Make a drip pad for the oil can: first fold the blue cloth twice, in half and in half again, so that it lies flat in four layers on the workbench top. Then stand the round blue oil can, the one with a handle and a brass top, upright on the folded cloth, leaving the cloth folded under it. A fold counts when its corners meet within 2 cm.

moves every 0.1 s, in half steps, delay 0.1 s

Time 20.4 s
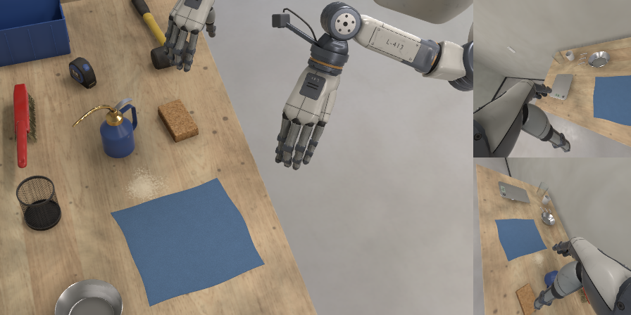C550 R480773557500600499451500413096t515488623i521606624m504606625r487607622l472604602e501689636 L528753479501600500548499588096t515512623i521394624m504394625r487393622l472396602e604727498

hold
R500502500 L500502500
R500510500e500510500 L500510500e500510500
R500518500e500520500 L500520500e500520500
R500528500e500528500 L500528500e500528500
R500536500e500536500 L500534500e500534500
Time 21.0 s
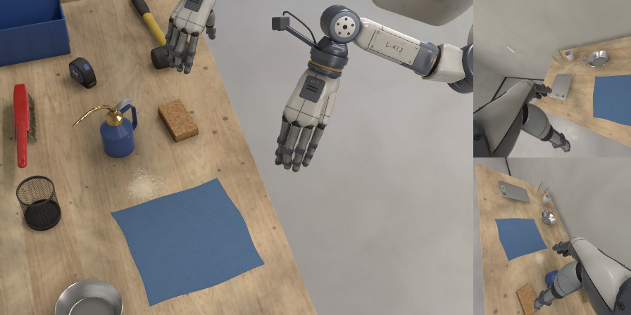C550 R480775557500600499451500413096t515488623i521606624m504606625r487607622l472604602e501691636 L528756479501600500548499588096t515512623i521394624m504394625r487393622l472396602e604729498

R500544500e498542499 L500542500e500542500
R500552500e497548497 L500552500e502548501
R500548500e498546499 L500548500e502546501
R500542500e500542500 L501542498e500542500
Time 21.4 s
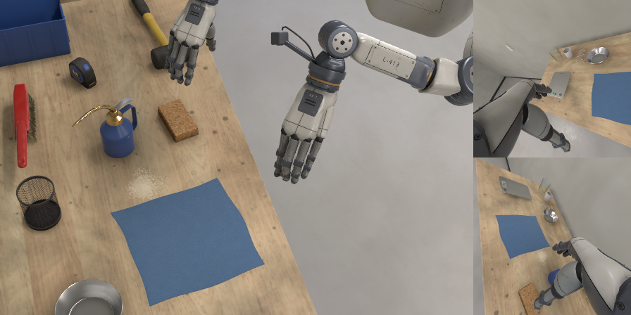C550 R480785557500600499451500413096t515488623i521606624m504606625r487607622l472604602e500700636 L528765479501600500548499588096t515512623i521394624m504394625r487393622l472396602e605738498

R500542500e500542500 L500542500e500542500
R500542500e500542500 L500544500e500542500
R500542500e500542500 L500544500e500542500
R500540500e500540500 L500540500e500542500
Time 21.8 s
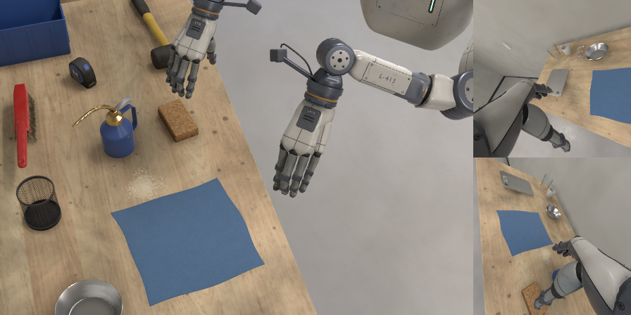C550 R480795557500600499452500413096t515488623i521606624m504606625r487607622l472604602e500712636 L528776479501600500548499588096t515512623i521394624m504394625r487393622l472396602e605749498

R500540500e500540500 L500540500e500540500
R500540500e500542500 L500540500e500540500
R500540500e500540500 L500540500e500540500
R500538500e500538500 L500538500e500538500
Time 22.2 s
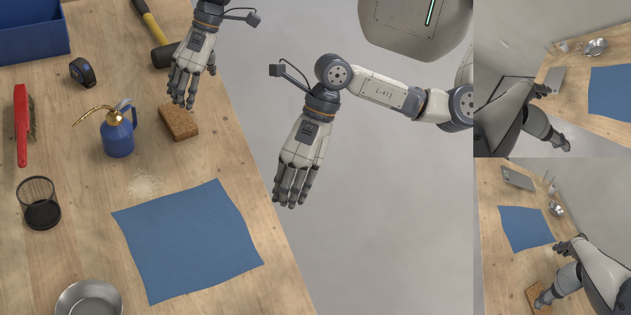C550 R480803557500600499452500413096t515488623i521606624m504606625r487607622l472604602e500718636 L528784479501600500548499588096t515512623i521394624m504394625r487393622l472396602e605756498

R500538500e500538500 L500538500e500538500
R500536500e502538501 L500536500e500538500
R500540500e500540500 L500538500e500540500
R500542500e500540500 L500540500e500540500
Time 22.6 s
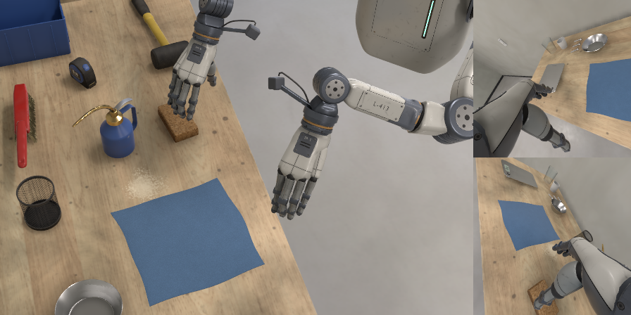C550 R480812557500600499451500413096t515488623i521606624m504606625r487607622l472604602e500729636 L528793479501600500548499588096t515512623i521394624m504394625r487393622l472396602e605767498

R500544500e500542500 L499544502e500542500
R500540500e502540501 L500542500e500542500
R500542500e502542501 L500542500e500544500
R500544500e500544500 L500544500e500544500
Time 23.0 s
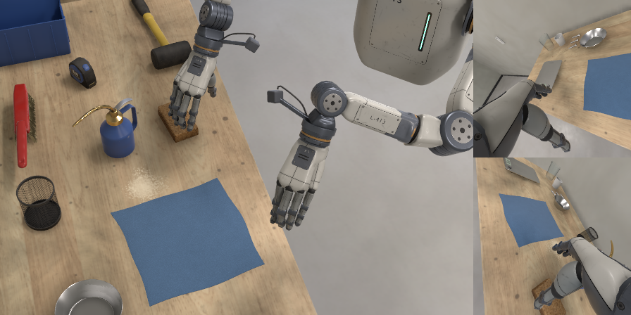C550 R480822557500600499451500413096t515488623i521606624m504606625r487607622l472604602e500738636 L528802479501600500548499588096t515512623i521394624m504394625r487393622l472396602e605776498

R500542500e500544500 L500542500e500542500
R500542500e500542500 L500542500e500542500
R500542500e500542500 L500542500e500542500
R500538500e502540501 L500538500e500540500
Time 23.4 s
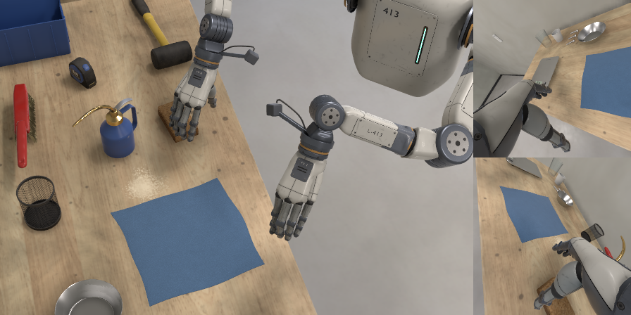C550 R480830557500600499451500413096t515488623i521606624m504606625r487607622l472604602e500745636 L528810479501600500548499588096t515512623i521394624m504394625r487393622l472396602e605783498

R500530500e503534503 L500530500e498536499
R500520500e503524503 L500520500e498526499
R500510500e502512501 L500510500
hold
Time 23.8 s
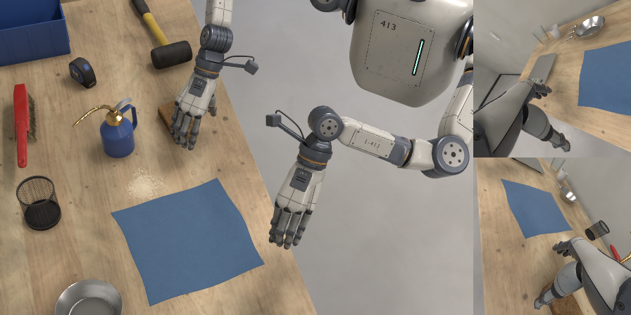C550 R480837557500600499451500413096t515488623i521606624m504606625r487607622l472604602e501753636 L528817479501600500548499588096t515512623i521394624m504394625r487393622l472396602e604791498

hold
hold
hold
R503502492500504500500t500511501i500489501m500488500r500488500l500491504 L494508500500504500500t500489501i500511501m500512500r500512500l500509504
R507500481503508499500 L485514499501510498500
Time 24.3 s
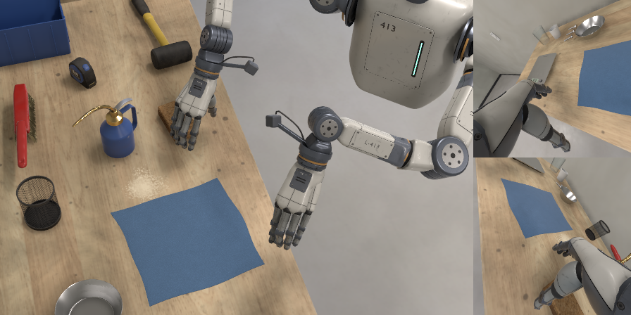C550 R480837557500600500451500413096t515489623i521605624m504606625r487606622l472604603e501753636 L528818479501600500548499588096t515511623i521395624m504394625r487394622l472396603e604791498

R509498469503510499500t500513501i500487500m500488500r500489500l500494503 L479520499503516499500t500486501i500513500m500512500r500511500l500506503
R509496463503514499500t500512500i500489500m500488500r500488500l501492503 L473524497503520499500t500488500i500511500m500512500r500512500l501508503
R512496460503516499500t500512500i500488500m500488500r500488500l501481503 L473528497503522497500t500488500i500512500m500512500r500512500l501519503
R511498462503516499500t500511500i500488500m500488500r500489500l500482502 L475528500503522497500t500488500i500512500m500512500r500512500l500518502
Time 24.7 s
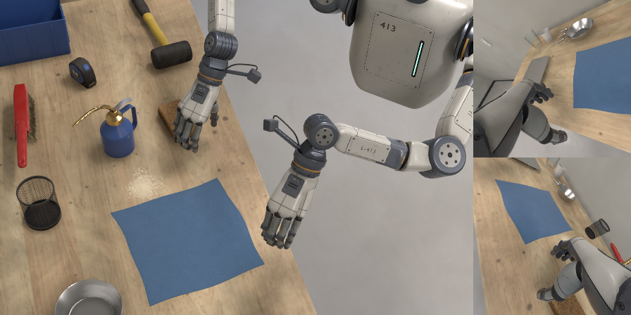C550 R483836550502600502443502418066t515506625i521587625m504588625r488588622l472591608e497761632 L523822479503600502559497581066t515494625i521413625m504412625r488412622l472409608e602791499

R511502462503516499500t500511500i500488500m500488500r500488500 L475530498503522499500t500489500i500512500m500512500r500512500
R509504461503516499500t500509500i500495500m500495500r500495500l500497500 L475532498501522498500t500491500i500505500m500505500r500505500l500503500
R510504459503516499500t500502500i500496500m500495500r500495500 L477532498501522498500t500498500i500504500m500505500r500505500e490494503
R509506461503516497500t500503500 L479532499503520499500t500498500e494486500
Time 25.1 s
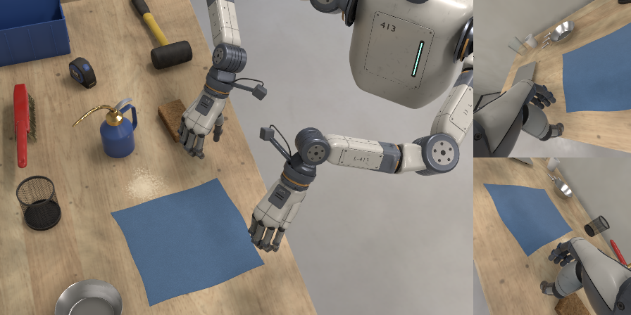C550 R485837543504600503435505424043t515518625i521575625m504576625r488576622l472576609e493769626 L518828478505600503570494571042t515482625i521425625m504424625r488424622l472424609e600791501

R511510462501516496500t500506499i500495499m500497499 L482532498503520499500t500495499i500505499m500503499e491486501
R511512462501516498500t500502500i500499500m500499500 L481534500503522499500t500499500i500501500m500501500e488488504
R511512463503514499500i500501500 L484532498503520499500i500499500e488488504
R509510467503514499500 L485530499503518499500t500501500m500499500e487488506
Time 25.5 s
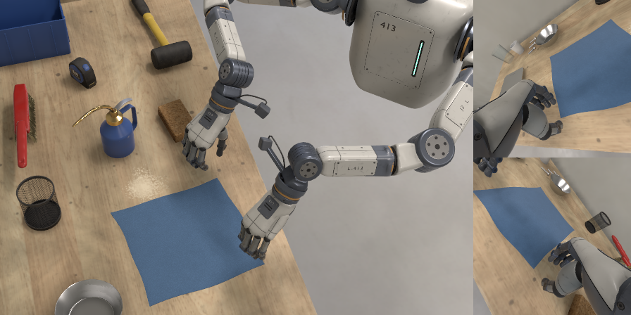C550 R488839534507600505427508433035t515522624i521571625m504573625r488574622l472576609e491779617 L514835478507600504581492558035t515478624i521429625m504427625r488426622l472424609e598789501

R506508477503510499500 L487522500503514499500e488490509
R505508485503506499500 L492514499500510500500
R503504492
L500504500
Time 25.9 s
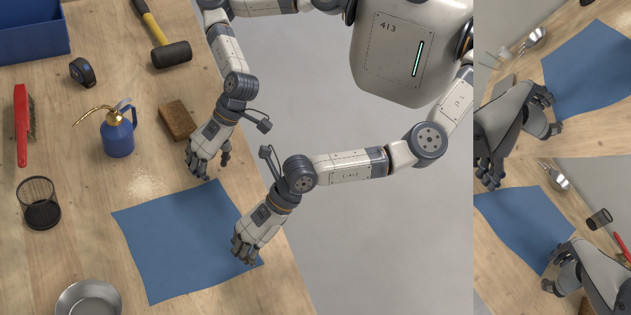C550 R490841529509599507422511439038t515521625i521573625m504573625r488574622l472576609e490786609 L512840478509600505587490549038t515479624i521427625m504426625r488426622l472424609e594787503

hold
hold
R504510501 L502510501
R508522503 L504522501e503504499
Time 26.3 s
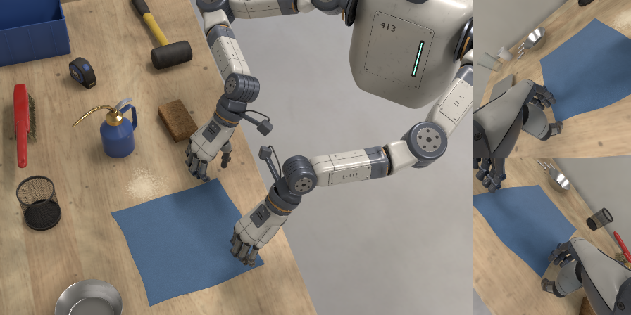C550 R490841529508599507422510439038t515521625i521573625m504573625r488574622l472576609e490786609 L512841478509600505587490549038t515479624i521427625m504426625r488426622l472424609e595787503

R510532501 L504532501e503502499
R506534500 L504534501
R504528501 L502528501e497502501
R502520501 L500518500e496496501
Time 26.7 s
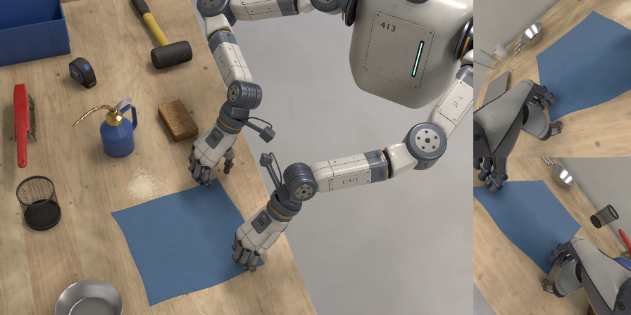C550 R491848529508599507422511439038t515520625i521573625m504573625r488574622l472576609e491788608 L512848478509600505587490549038t515479624i521427625m504426625r488426622l472424609e595788503

L500508500
R500506500500500500500m500501500
hold
hold
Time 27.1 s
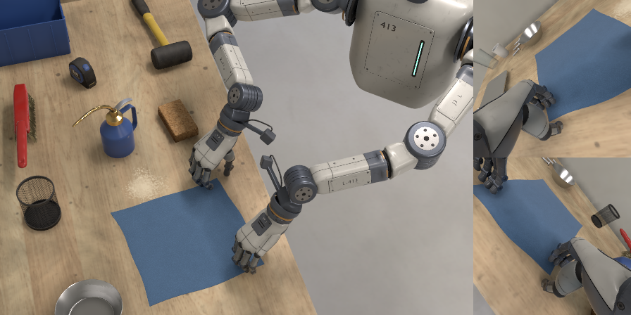C550 R491849529507600506421509439037t515520625i521572625m504572625r488574622l472576609e491789608 L512849478508600504587491549037t515479624i521427625m504427625r488426622l472424609e595787503

R512508502501502498500m500502500 L509506499501502498500
R527510501501504498500i501502501 L520508497501504498500
R544510501501504498500i501502501 L534510495501504498500m500500501
R555510500503506499500 L544510494501506498500
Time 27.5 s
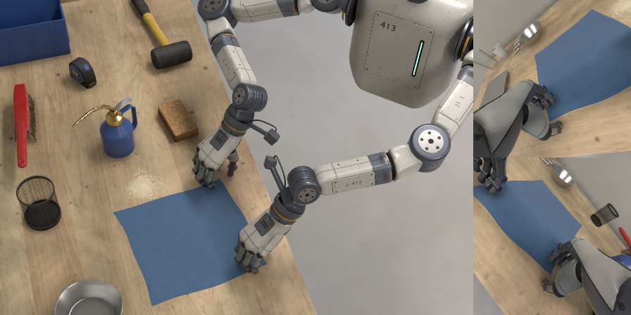C550 R494849529507600505420508440038t515520625i521574625m504574625r488574622l472576609e491790608 L515849478508600504588491547038t515479624i521426625m504426625r488426622l472424609e597788501

R561510502503506497500 L549508494501506496500m500501501
R563510503503506497500m500499500 L551508493501506496500
R563510503503508497500i500498500e509526469 L549508494501508496500
R563510501503508497500 L549510494503508497500
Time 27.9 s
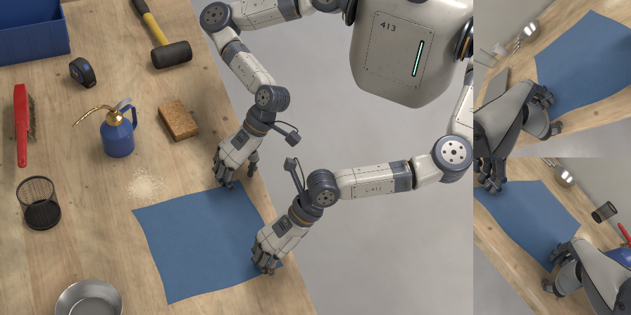C550 R508849529507600504417508445039t515520625i521576626m504573625r488574622l472576609e493796602 L525849477508600503590491542037t515479624i521427625m504427625r488426622l472424609e610789494

R561510500503506497500i500497500 L549510494503506497500i500500501
R561510502501506498500 L549510494500506500500m499499500
R549514506494504511500 L543514498493504513500
R537516511488500523500i501497500 L535518502489502524500i500502500
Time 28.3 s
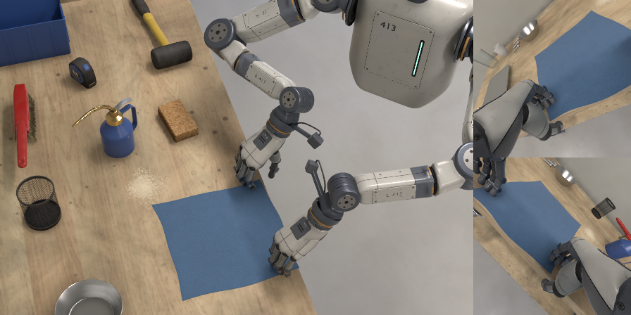C550 R519849529503600501414503449039t515520625i521575626m504573625r488574622l472576609e497803595 L534849476503600501592497538038t515479624i521425626m504427625r488426622l472424609e622791491

R528518510484498528500 L530520506488500530500
R525518509484500528500 L525520507487500531500
R522518510483500530500i500497500e522530485 L521520507488500534500m501501500
R516518508483500530500m500499501 L520520505488500534500i500503499
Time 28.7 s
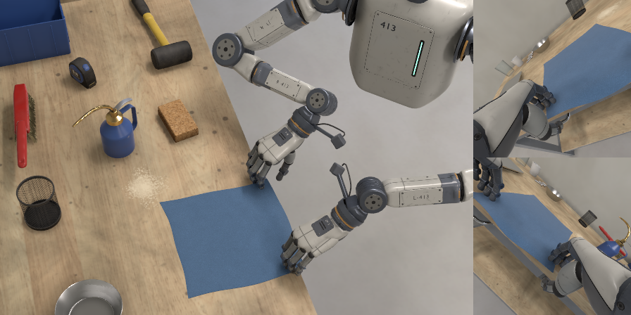C550 R523851530479597487417475451039t515520625i521574626m504575625r488574622l472576609e501810593 L537851477477597491590524537039t515479624i521426626m503425625r488426622l472424609e637800493

R513518505483500530500 L516518503486500533500i500503499
R509518503481500529500i500497499e533536507 L509518503486498533500
R508516503481500531500m500497500e539540522 L506516502486498535500m500503500
R503514503482500532500i500497499m500497500e540538525 L504514501486500535500m500503500
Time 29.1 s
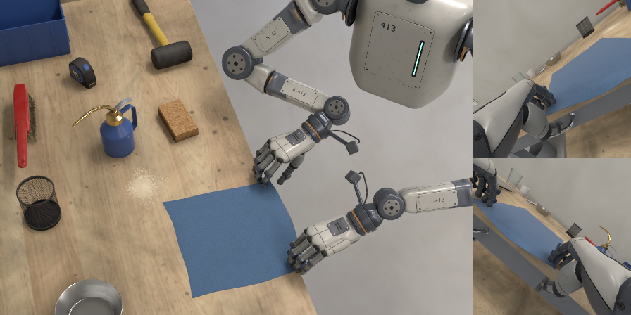C550 R524853530459588475424452455039t515520625i521573626m504575626r488574622l472576609e506815592 L538853477456588482581548534038t515479624i521427625m504425626r488426622l472424609e645809500

R502512501482500532500m500496500e538534524 L503512499486500535500
R500510500481500531500e538532526 L501510498486500535500
R500508500480500533500m500498499e538530524 L501510498484500535500i500499500
R500508500481500531500e535524521 L503510497484498533500
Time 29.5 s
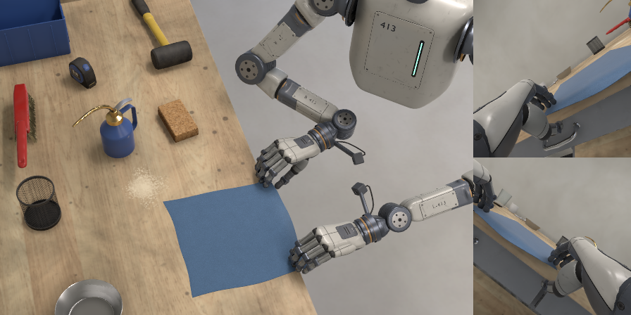C550 R523855530437568463441427465036t515520625i521571625m504572626r488574622l472576609e516824599 L538854477432568473563573525036t515479624i521428625m504428626r488426622l472424609e646827521

R500504500487500519500i500502501e523514512 L503508499491498520500m500499500
R500502500495500507500m500501500 Li500499500
Rm500502500
L501500498
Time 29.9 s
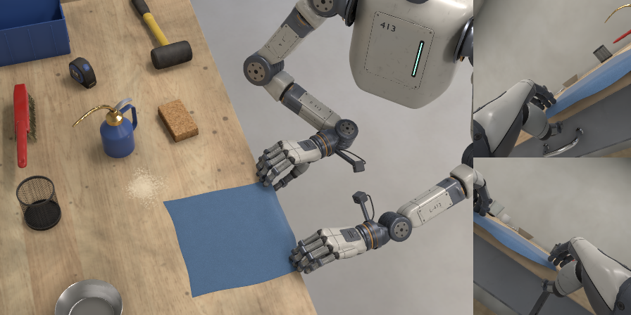C550 R523855530432560459448420469037t515520625i521573626m504572625r488574622l472576609e519826600 L538855477427561470556579523037t515479624i521427625m504427626r488426622l472424609e643830527

hold
hold
L500500500
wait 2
R494498498t500506500i500493500m500496501r500495500l500495500 L496498499t500496500i500504500m500506500r500505500l500505500
R491494497e499498510 L491494497
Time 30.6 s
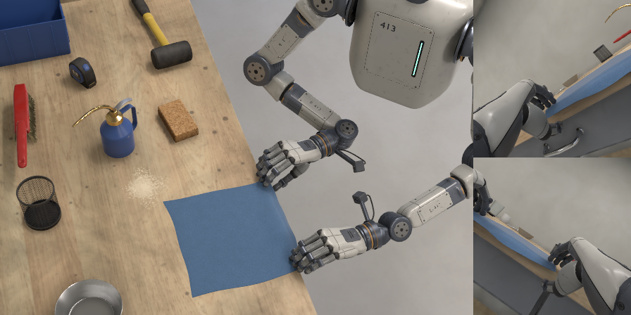C550 R523855530432561459448420469037t515520625i521573626m504573625r488574622l472576609e519826600 L538855477427561470556579523037t515479624i521427625m504427626r488427622l472424609e643830527

R491494497t500506500i500493500m500495500r500494500l500495500e502500513 L489494496t500496500i500504500m500506500r500505500l500505500
R492494497t500505500i500493500m500494500r500494500l500495500e502500511 L492496497t500496500i500504500m500506500r500505500l500505500
R496494499t500505500i500493500m500494500r500494500l500495500e503502510 L496496501i500504500m500506500r500505500l500505500
R498494499t500505500i500493500m500494500r500494500l500495500e505502510 L498494499t500496500i500504500m500506499r500505500l500505500
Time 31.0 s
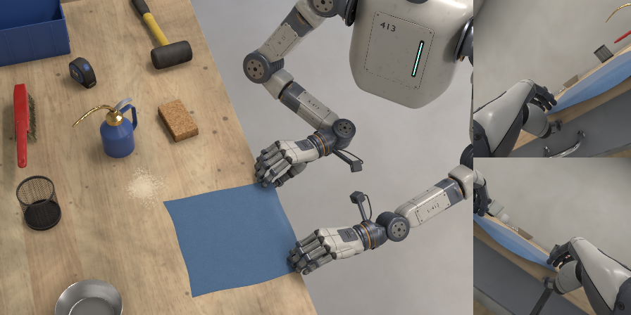C550 R521853529432561459448421469021t515528625i521563626m504566626r488566622l472568609e519826603 L536853476427561470556579523025t515474624i521433625m504435626r488434622l472432609e642830526

R500494500t500505499i500492499m500494499r500494500l500495500e507504511 L500494500t500496500i500504500m500506499r500505500l500505500
R503496499t500505499i500492499m500494499r500494500l500494500e507504509 L502494501t500496500i500504500m500506499r500505500l500506500
R503494499t500504500i500493499m500494500r500494500l500494500e508504507 L502496501t500496500i500505500m500505500r500506500l500506500
R503494499i499493499m500495500r500494500l500494500e509502510 L503496499t500496500i500505500m500504500r500506500l500506500
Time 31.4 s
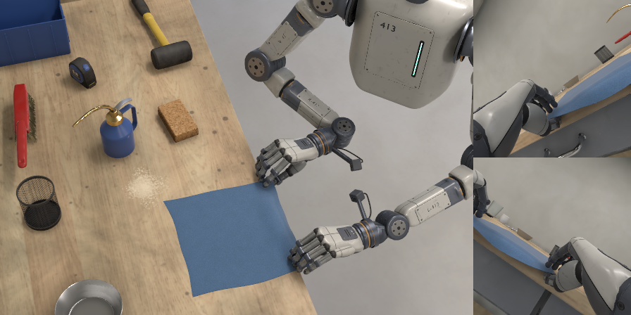C550 R521852529432561459448421469009t515534624i522556626m504559625r488559622l472562609e521826604 L536852476427561470556579523015t515470624i521437625m504441625r488439622l472438609e642829526

R503494499t500503500i499494499m500495500r500494500l500494500e509504510 L504494499t500496500i500505500m500505500r500506500l501506500
R504494499t500504500i500495499m500495500r500494500l501494500e507504509 L504494499t499496500i500505500m500505500r500506500l501506500
R502494501t500505500m500495500r500494499l501494500e507504509 L502494501t499496500i500505500m500505500r500506500l500506500
R500494500t500506500m500494500l500494500e507502509 L500494500t500495500i500505500m500505500r500506500l500506500
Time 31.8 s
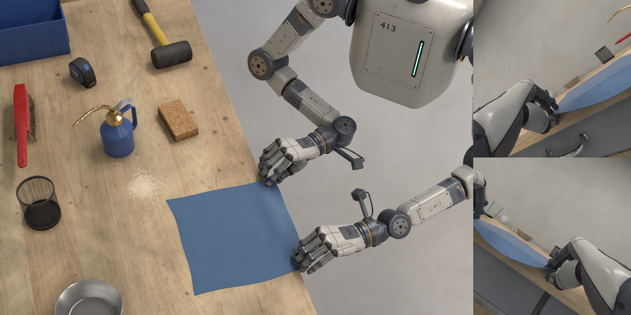C550 R522851529432561459448421469001t515536625i521550626m504553626r487551622l472555610e522827606 L537851476427561470556579523005t515465624i521443625m504447626r487447622l473445610e643829525

Rm500494499 Lt500495500i500505500m500506500
Rt500513496i499492497m500496498r500499500 Lt500494500i500506499m500505499
Rt501523492i498487495m501493496 Lt500492499i500507498
Rt502529487i497484493m501491495 Lt500493499i500503499
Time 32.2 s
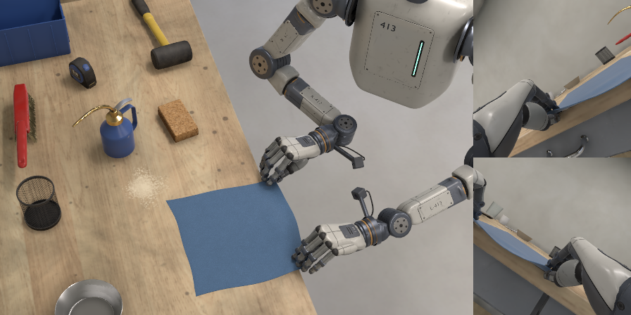C550 R522850529432561459448421469000t516537626i522550626m504551627r487547621l472549610e523827607 L536850476427561470556579523000t515463626i522448626m504450627r487453622l472451610e644829525

Rm501491495 Lt501486495i499507497m501506497
Rt502528488 Lt502477491i498512496m501508496
Lt503471487i498516493m501510494
hold
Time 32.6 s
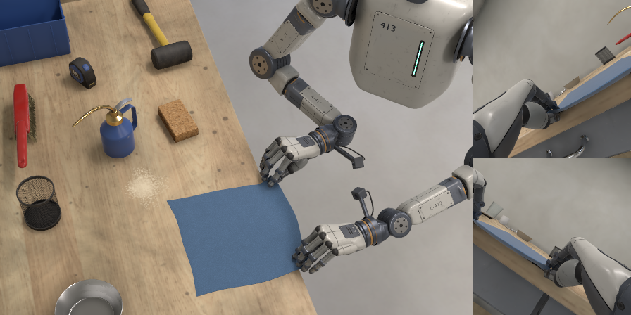C550 R522850529432561459448421469000t517539625i525548625m504551626r487547621l472549610e523827607 L537850476427561470556580523000t515462625i522448626m504450627r487453622l472451610e644829525

Lm501510495
Li495514494
R500498500501500498500 L498500499501500498500
R500492500505500493500e502500507 L498492499505500491500
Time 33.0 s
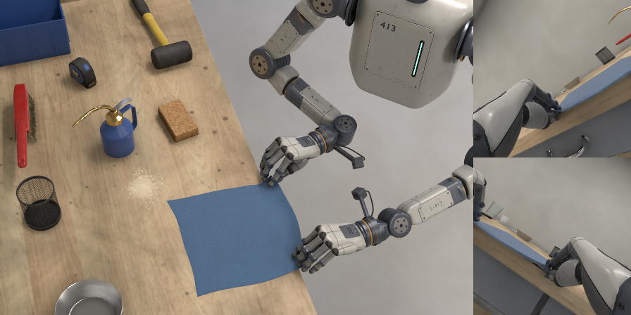C550 R522850529432561459447421469000t517539625i525548625m504551626r487547621l472549610e523827607 L537850476427561470556579523000t516461625i525449626m505451627r487453622l472451610e644829525

R498484499510502484500e506500513 L496484499508500484500
R496476499514502477500e509502516 L496474501511500476500
R497470497516502472500e514504514 L496470501512500470500
R496468499517502470500e515506505 L498470499514500467500
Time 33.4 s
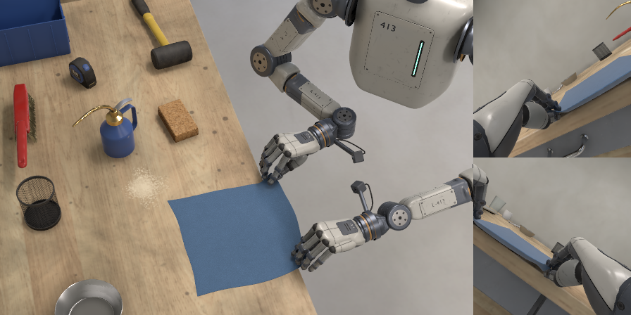C550 R522848529439570464439429465000t517539625i525548625m504551626r487547621l472549610e524827610 L536847476434570473565572527000t516461625i525450626m505451627r487453622l472451610e647823516

R498466499517502470500e513508492 L498468499513500469500
R498460499517504470500e524514479 L498460499514500467500
R499450497516506472500e539522463 L500452500514500467500
R498448499516508472500e546524446 L501448498513500469500e472402446
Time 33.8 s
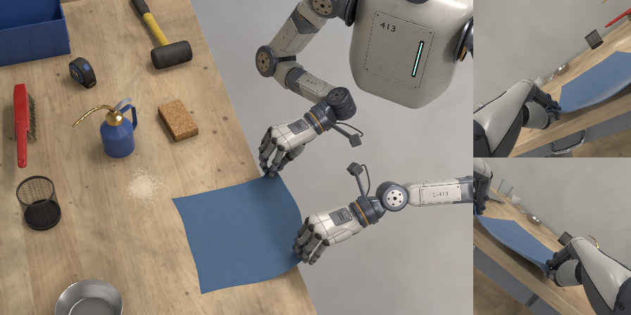C550 R522840529457587475424450458000t517540625i525548625m504551626r487547621l472549610e528829608 L536840476453586481580551533000t516461625i525450626m505451627r487453622l472451610e646805497

R500448500516508474500e551520433 L500444500513502469500e468408457
R500456500512508477500e552514431 L500450500511502474500e471428473
R499468502508506484500e543508443 L499464502509502482500
R502484501e523504470 L500482500
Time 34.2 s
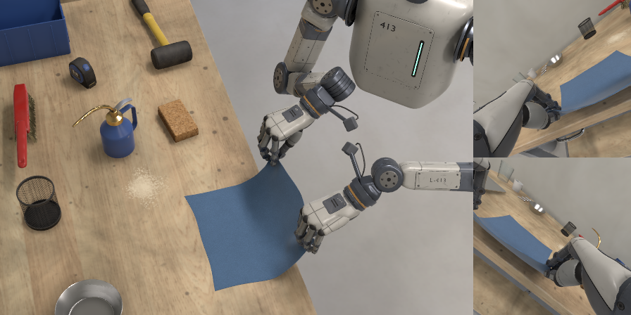C550 R523830529475596487414472458000t517540625i525548625m504551626r487547621l472549610e539834595 L537830476473596489589529536000t516460625i525450626m505451627r487453622l472451610e640787488

R500496500e507500492 L500494500501500498500
Re500498500
hold
hold
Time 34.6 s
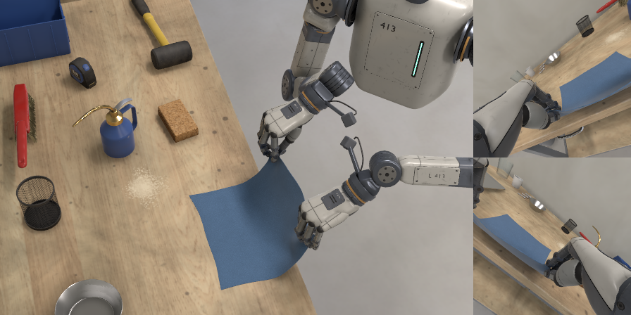C550 R523828529477597489412475459000t517540625i525548625m504551626r487547621l472549610e542834592 L538827476477597491590525537000t516460625i525450626m505451627r487453622l472451610e639784487

hold
hold
R486502497 L484502497
R469504491 L469506491
R450508485 L451508487
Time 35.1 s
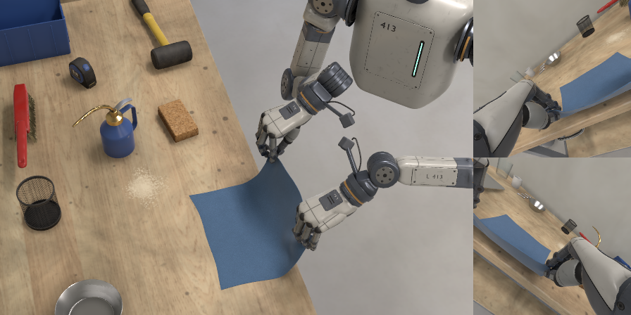C550 R521828528477597489412475459000t517540625i525548625m504551626r487547621l472549610e541834592 L535828476477597491590525537000t516460625i525450626m505451627r487453622l472451610e637784487

R439510481 L443512482499500502500
R433514479499500502500 L436516482
R435518479 L438522483
R437524480499500502500 L438526483499500502500
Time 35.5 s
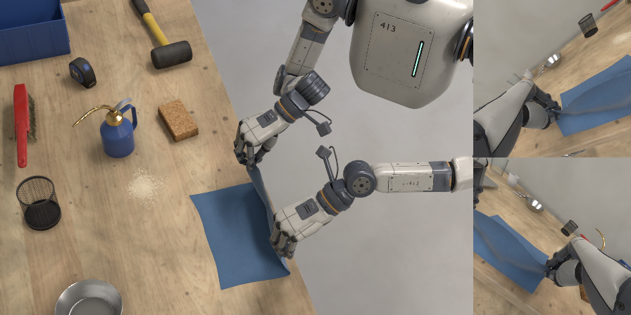C550 R506832524477597489412475459000t517540625i525548625m504551626r487547621l472549610e536833593 L521832472477597491590525537000t516460625i525450626m505451627r487453622l472451610e622786489

R441528481499500504500 L443530482
R443536482 L447538483497500503500
R447542483 L450544485
R452544485499500502500 L456546487
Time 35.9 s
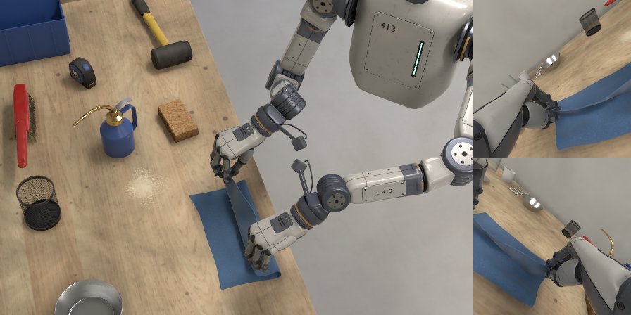C550 R494839520476596489413474459000t517540625i525548625m504551626r487547621l472549610e532832596 L509839468475596490589527536000t516460625i525450626m505451627r487453622l472451610e608789495

R460542488 L462542487499498502500
R471534492 L472532490
R480522495499500502500 L481524493
R491510497
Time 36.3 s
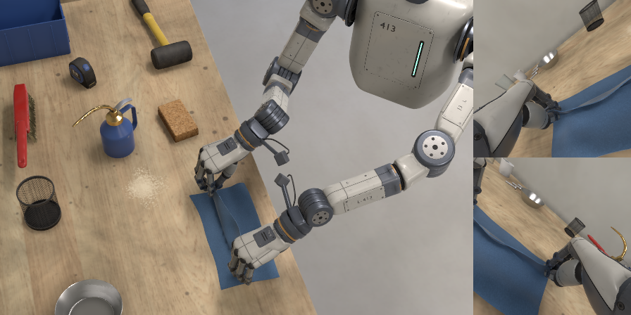C550 R487846518475596488413473459000t517540625i525548625m504551626r487547621l472549610e531831597 L503846466475596490589527537000t516461625i525450626m505451627r487453622l472451610e598791502

hold
L501506498
hold
hold
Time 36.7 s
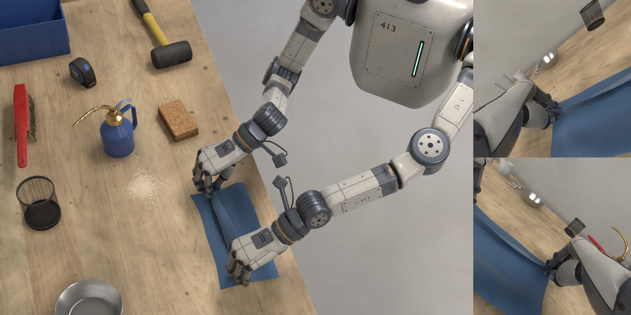C550 R486847518475596488413472459000t517540625i525548625m504551626r487547621l472549610e531831597 L503846466474596490589528537000t516461625i525450626m505451627r487453622l472451610e598791502

hold
hold
hold
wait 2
R496500499505500491500t501523490i495489495m500494496r500503501l499503500 L498504499497494501500t502475489i495512495m499508495r500499500l500498500
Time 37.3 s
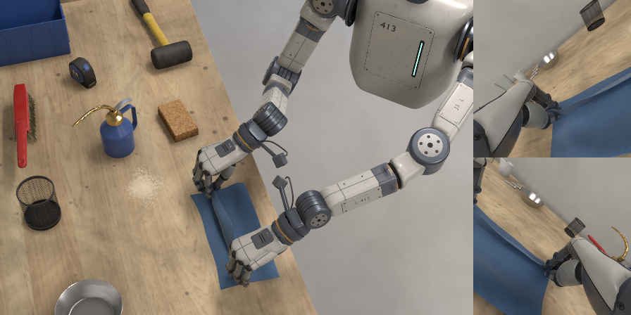C550 R487847518475596488413472459000t517540625i525548625m504551626r487547621l472549610e531831597 L503846466474596490589528537000t516461625i525450626m505451627r487453622l472451610e598791502

R491500497508500484500t499499500i497507502m499514502r498517505l495517503e479490480 L494504500496490505500t500490495i496501498m499496498r499489501l498491501
R485500495509500480500t498465502i499536504m500536503r496546504l496541500 L490504499497488509500t500511499i498485501m500482500r499478501l498477501
R480500495509500480500t499449499i499549501m501547501r498551499l502548493 L486502497497486509500t500523500i500475500m501480500r500476501l500477500e493504508
R477498494509500482500t500455496i498540497r501536496l505532491 L480496495495486509500t501525501i499477500m501479500r501486499l502482499
